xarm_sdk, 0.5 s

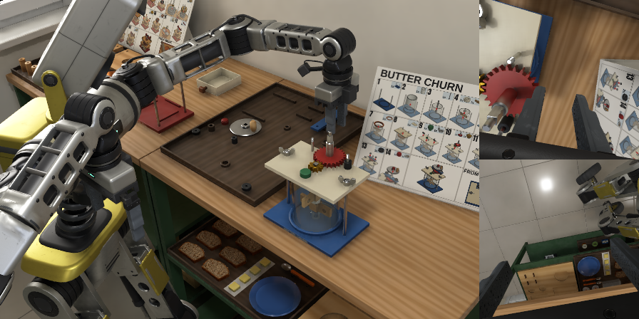R 249 -198 332, 0 0 -100, -91 41 0, 110. L 510 355 223, 1 0 -100, 40 92 0, 32. Base. Camera 756 -806 970, -33 75 -58, 93 35 -7
right.set_servo_cartesian([249.4, -198.4, 331.6, 179.9, -0.1, -114.1])
right.set_gripper_position(850)
left.set_servo_cartesian([510.3, 354.9, 222.7, 180.0, 0.4, 156.7])
left.set_gripper_position(246)
base.move(0.0, 0.0, 0.0)

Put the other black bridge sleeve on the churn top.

right.set_servo_cartesian([249.5, -198.4, 331.6, 180.0, -0.2, -114.1])
left.set_servo_cartesian([425.5, 406.0, 203.9, 180.1, 0.0, 160.9])
